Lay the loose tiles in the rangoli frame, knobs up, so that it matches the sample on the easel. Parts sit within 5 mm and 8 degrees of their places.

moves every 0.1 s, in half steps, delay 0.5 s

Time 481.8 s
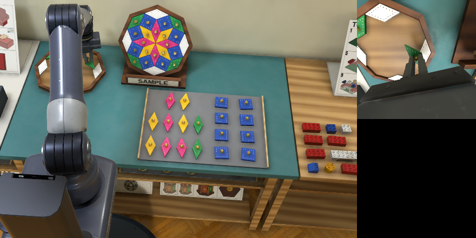C552 R415809563499600504598500520011e421703490

R504514502
R501504499
hold
hold
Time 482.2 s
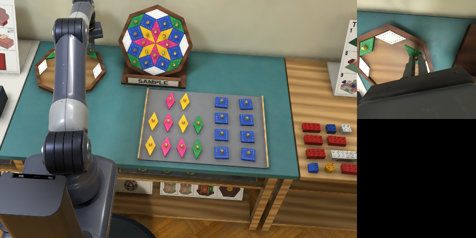C552 R415812577499600504596500529011e421720497

hold
hold
R504496499
hold
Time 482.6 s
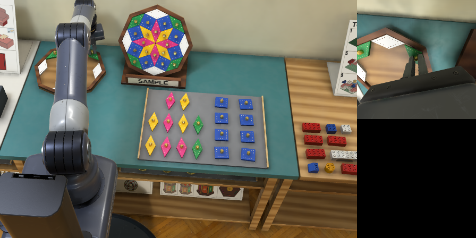C552 R415815579499600505596500529011e422724498

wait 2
R500504497497498500500
R499510496496498501500
R499514496497500503500
R501512499
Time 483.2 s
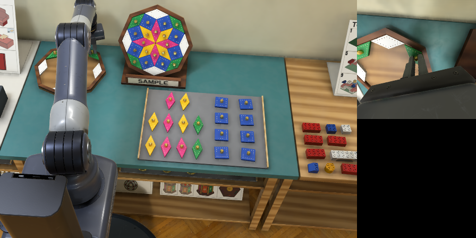C552 R416815579499600505596500529011e422724498

R503512500
R503512500
hold
hold
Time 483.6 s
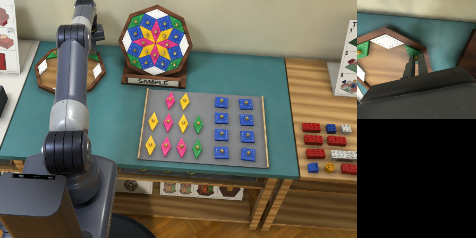C552 R415817579498600503595501530011e422726498

R501502499500500500515
R501502499500500500511
hold
hold
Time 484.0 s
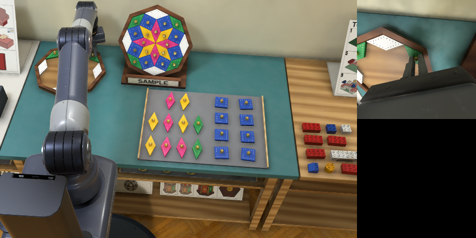C552 R416819579497600503595502530011e422729499

R501494499
R501482499
R502470496
R499466484500504500500
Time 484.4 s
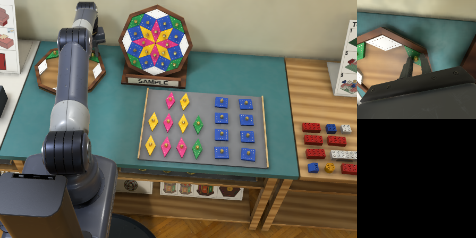C552 R416820579498600502595502530022e422730499

R496468469500506500504
R496468445500510500500
R500472422500512500500
R514482404499514499500
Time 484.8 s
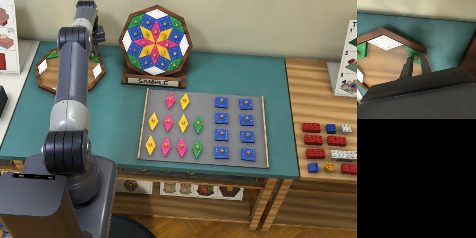C552 R416817579498600503595502530022e422729499

R527492395499514499500
R541496396497514500500
R554494398497514500500
R564494403499514501500
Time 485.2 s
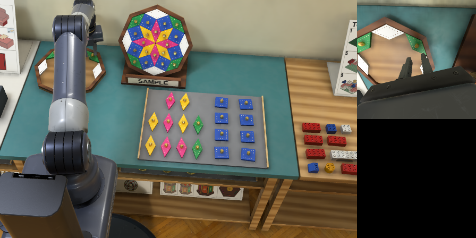C552 R415811570498600503597501524026e422715495

R569494406499514501500
R573496411499514499500
R577498415499514499500
R583500415497514500500
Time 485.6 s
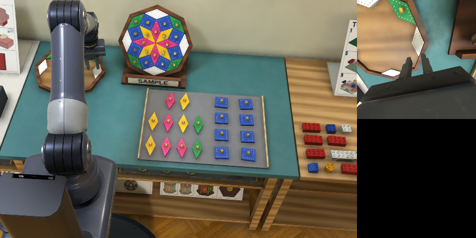C552 R420809551499600503599501515026e424695486

R584502420497514500500
R587500423499516499500
R588496424499514499500
R589498426499514499500
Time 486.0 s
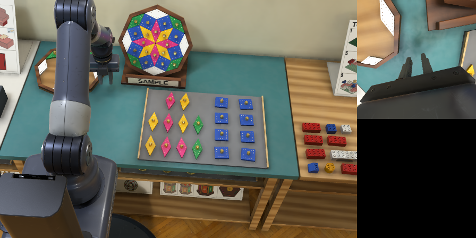C552 R437808529499600503600501503026e432683477

R590500430499514499500
R590498430499514499500
R592498432499514499500
R592496432499514499500
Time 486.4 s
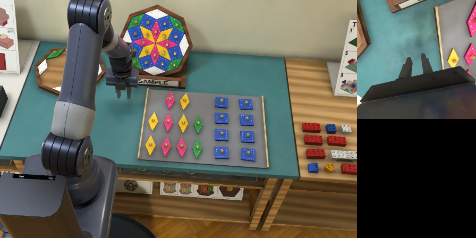C552 R456809512499600502600501492026e443678470

R589496434499514499500
R589498434499514499500
R593500436497514500500
R594500437497514500500
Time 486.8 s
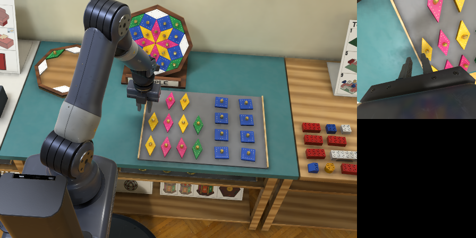C552 R476808496499600501598501481026e455675462

R593504439499514499500
R587512444499514499500
R575522452499514499500
R554528465499512499500
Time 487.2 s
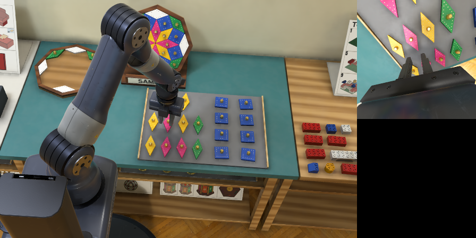C552 R496808482500600501596501471026e467674453

R534526478499508499500
R516514491
R506504497501502499500
hold
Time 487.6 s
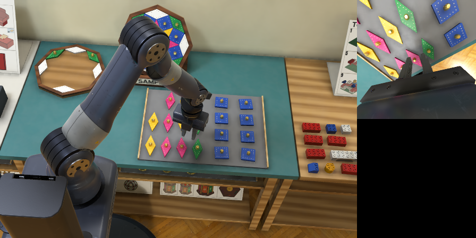C552 R515810469499600500592501461026e479677446

R497500500500500500500
hold
R497510500
R497522500
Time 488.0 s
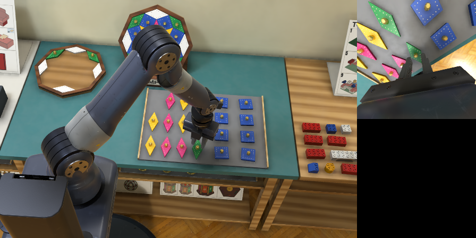C552 R522814465500600500590500456026e486682444

R499524501
R499520501
hold
hold
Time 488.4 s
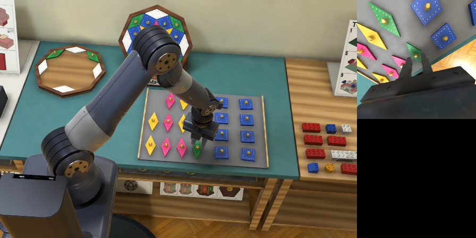C552 R522815465500600500590500456026e486682444

hold
R500500500500500500474
hold
hold
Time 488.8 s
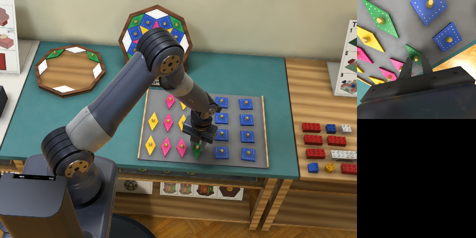C552 R521820465500600500590500456026e488686445

hold
hold
hold
hold
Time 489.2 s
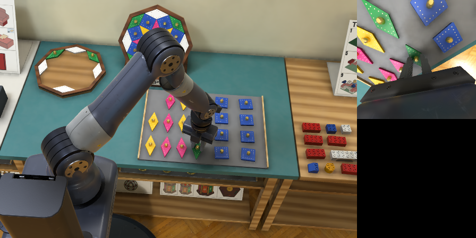C552 R522820466500600500590500456019e488686445

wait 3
R497500500
hold
hold
R496484498
R494470500
R486466505500498500500
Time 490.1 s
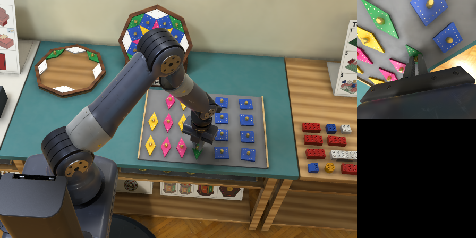C552 R522820466500600500590500456011e488686445

R472468514500494500500
R455468524500488500500
R439470533500486500500
R421478544500486500500
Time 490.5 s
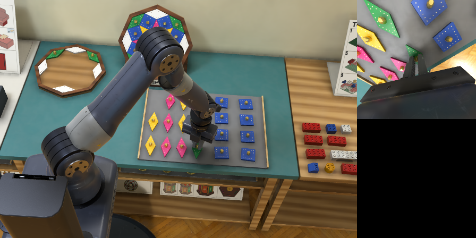C552 R521819466500600500590500456011e488685445

R408488550500486500500
R404496551500484500500
R408498550501486501500
R407500549501486501500
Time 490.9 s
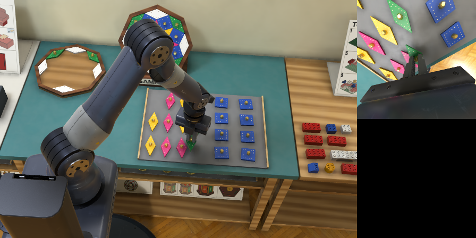C552 R514811470500600500592500462011e481679445

R404500546501486501500
R404498546501486501500
R404496546501484501500
R407498549500484500500
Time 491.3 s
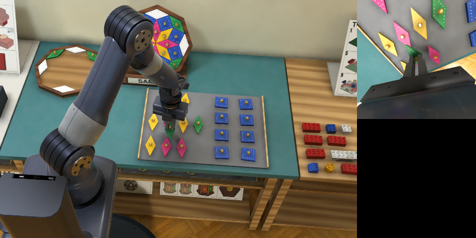C552 R497808479501600499596499471011e469674451

R407498549500486500500
R404498548500486503500
R404498548500486503500
R407500549501486501500
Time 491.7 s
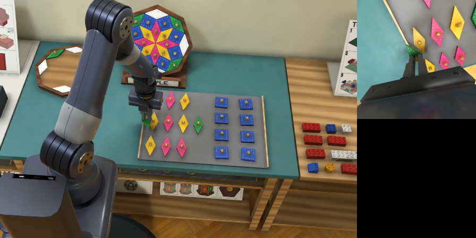C552 R476808489500600500598500481011e457673459

R407502549501484501500
R404500548501484501500
R405498550501486501500
R408498547500486500500
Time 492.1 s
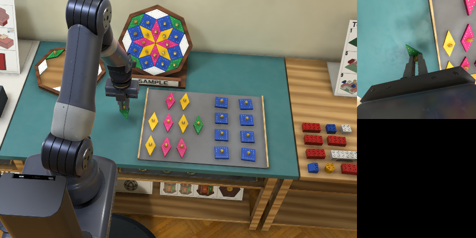C552 R452808501500600499600500494011e444673465

R405500547500486500500
R407500549501486501500
R409500549500486503500
R407500549500484503500
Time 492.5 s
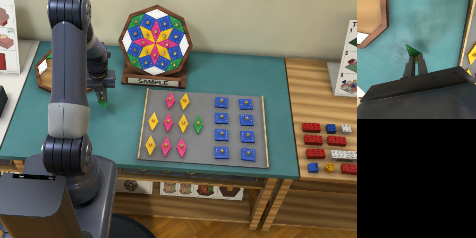C552 R431808512500600500600500505011e431676470

R407502546501484501500
R408500547501486501500
R408500550500486500500
R417504545500486500500
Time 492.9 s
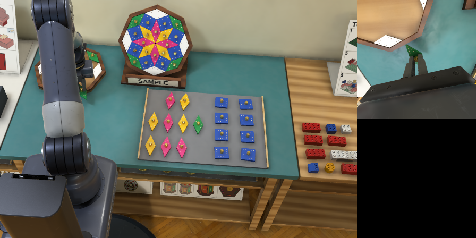C552 R410808523500600500599500516011e419680474

R430510536501486501500
R449514527501488501500
R466518519501492501500
R482522510
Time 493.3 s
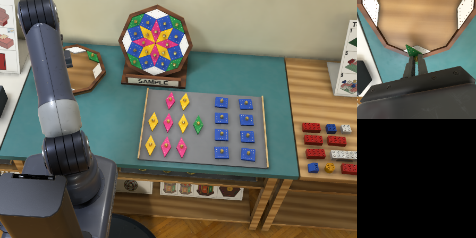C552 R390809534500600499596500527011e408687478

R490524504
R497516500
hold
hold
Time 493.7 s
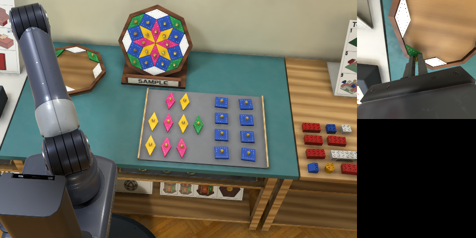C552 R376812541500600499593500536011e399696481

hold
hold
hold
R503496497
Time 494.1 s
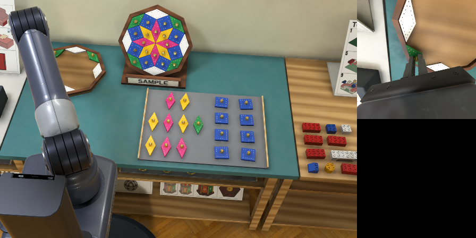C552 R373816542500600500593500537011e397701484

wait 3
R503502500
R503506500
R504508499
R502510496
R499510496
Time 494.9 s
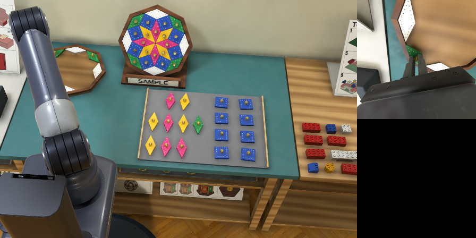C552 R374816542500600500593500537011e398701483

R497510497
hold
hold
hold
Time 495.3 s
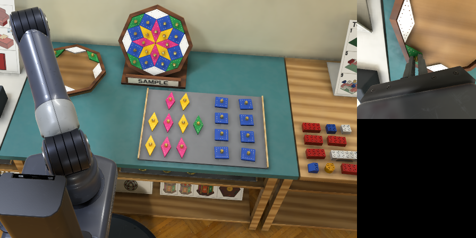C552 R374817542500600500593500537011e398702484

R503498497500500500514
R503498497500500500512
R501498499
hold
R500490497
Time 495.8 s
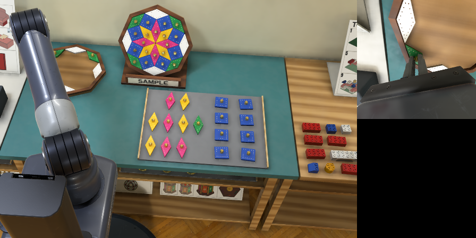C552 R374819542500600500593500537011e397703484

R500476497
R509466495
R522466491
R540470485500502500503
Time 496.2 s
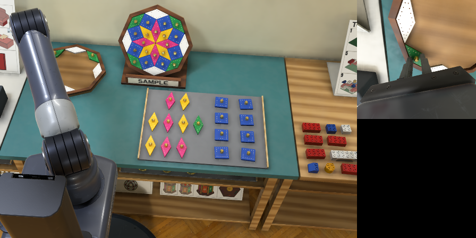C552 R374819542500600500593500537023e397703484

R562472479
R581478473
R598486466500502500500
R605492465
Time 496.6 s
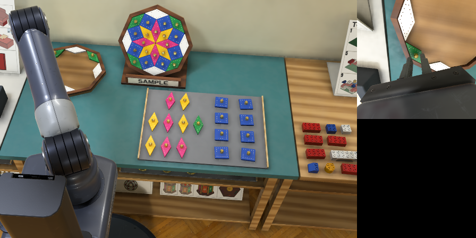C552 R375814541500600500593500537023e398700483

R605494465
R603494465500502500500
R604494463
R608496462
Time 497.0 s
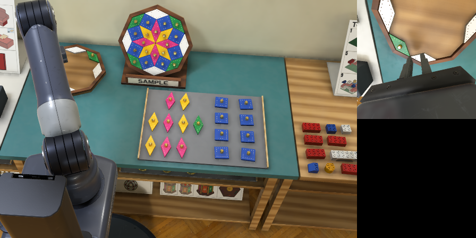C552 R386810538500600500593500536023e405692480

R607496464
R603498465499502499500
R603498465
R605498465501502499500
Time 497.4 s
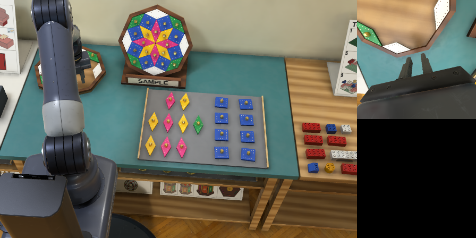C552 R412808530499600500594501534026e417684477

R605498468501502499500
R605498465
R603500465499502499500
R604500463
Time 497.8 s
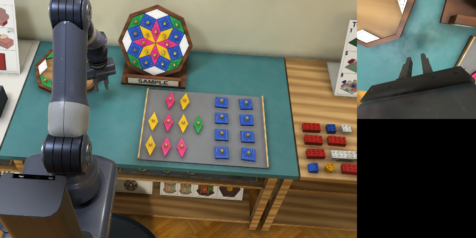C552 R435808522500600499594501533026e430680474

R601500463500502500500
R601498463
R603498462
R604500463500502497500
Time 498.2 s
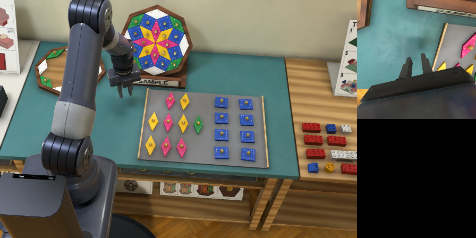C552 R458808515500600500595500533026e444678471

R604502463
R606504462500502500500
R604504463500502500500
R595508466
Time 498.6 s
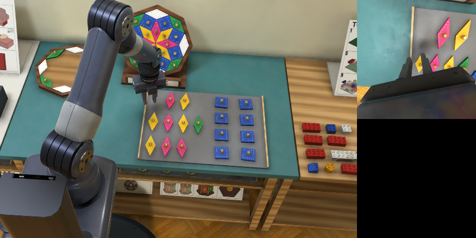C552 R480808507499600500595501531026e457679466

R585516469499502499500
R567522475
R546526483
R528520489
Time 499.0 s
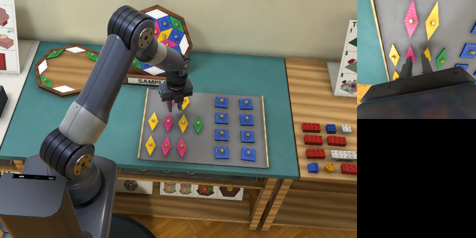C552 R503809499499600500595501530026e470682461

hold
hold
hold
hold
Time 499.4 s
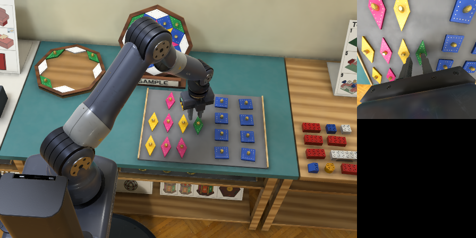C552 R519812494499600500596501529026e480687458

hold
R497500500
hold
R497500500
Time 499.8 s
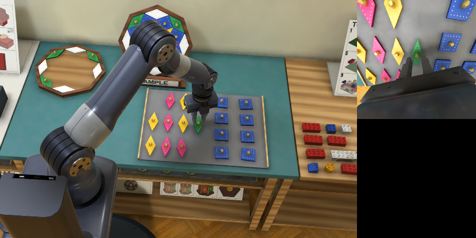C552 R523815492500600500596500529026e483690458

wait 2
R500510497
R501522499
R501524499
R500520497
R500510497
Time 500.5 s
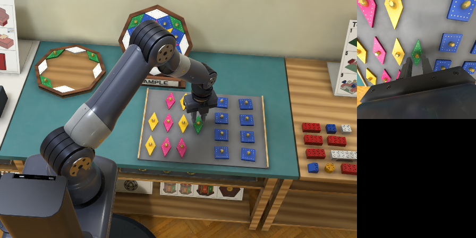C552 R523815493500600500596500529026e483690458

R500504500
hold
R499498499500500500475
R499498499
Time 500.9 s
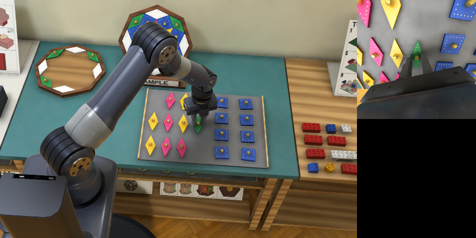C552 R523819493500600500596500529026e484693459

hold
hold
hold
hold
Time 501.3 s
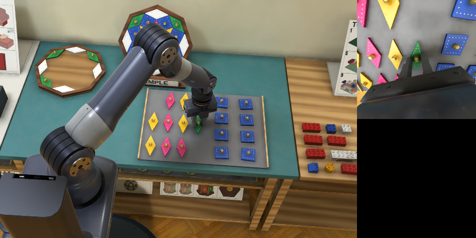C552 R523820492500600500596500529026e485694459

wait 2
R499482499
R499466499
R487462504501504499500
R472466511500510500500
R452466521500514500500
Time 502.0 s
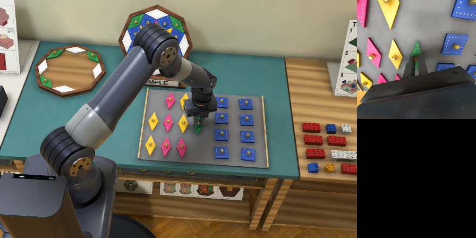C552 R523820492500600500596500529011e485694459

R435470529500516500500
R416480532500518500500
R403492536500518500500
R397498538501518501500
